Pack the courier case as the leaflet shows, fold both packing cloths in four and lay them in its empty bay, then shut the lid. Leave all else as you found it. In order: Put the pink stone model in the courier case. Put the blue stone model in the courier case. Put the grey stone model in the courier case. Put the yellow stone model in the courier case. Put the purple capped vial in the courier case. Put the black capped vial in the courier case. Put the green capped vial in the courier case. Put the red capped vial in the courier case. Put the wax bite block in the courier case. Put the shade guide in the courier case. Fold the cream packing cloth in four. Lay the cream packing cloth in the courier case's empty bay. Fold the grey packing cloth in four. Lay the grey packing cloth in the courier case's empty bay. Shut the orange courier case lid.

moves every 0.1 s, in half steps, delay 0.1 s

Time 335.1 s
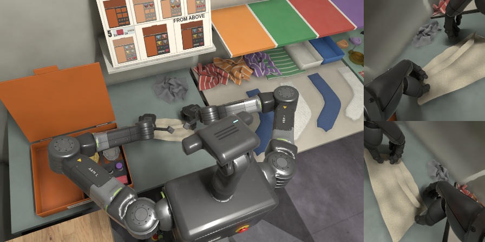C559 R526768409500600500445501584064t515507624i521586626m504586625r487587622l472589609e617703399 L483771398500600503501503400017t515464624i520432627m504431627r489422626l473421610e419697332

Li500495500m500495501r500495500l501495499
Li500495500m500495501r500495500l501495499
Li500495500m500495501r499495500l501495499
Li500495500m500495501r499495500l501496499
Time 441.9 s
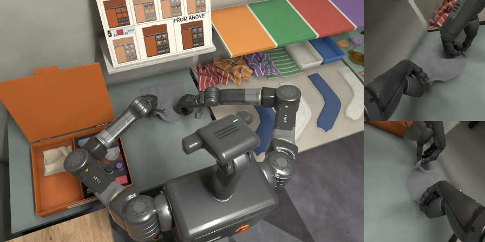C559 R521771424498600501409497542001t516541622i521557624m504557625r487555622l473557610e618702398 L483763419501600504480504402001t516461623i521445625m504444625r488449622l472448609e426722332

Rt500503499i500497499r500498500
Rt500504499i500496499m500497499r500498500l500498500
Rr500498500
R500496498
Ri500496499l500499500
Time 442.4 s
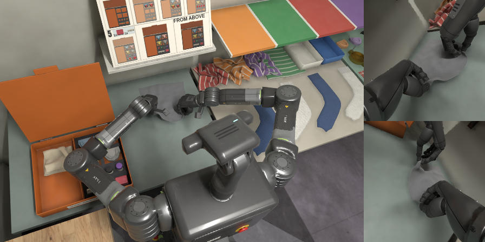C559 R521771424498600501409497542000t516541623i521557625m504556625r487553622l472555610e618701398 L483763419501600504480504402001t516461623i521445625m504444625r488449622l472448609e426722332

R500494498i500495499r500499500
R500492498
R502490498t500505498
R504488496m501497499r500499500l500499500
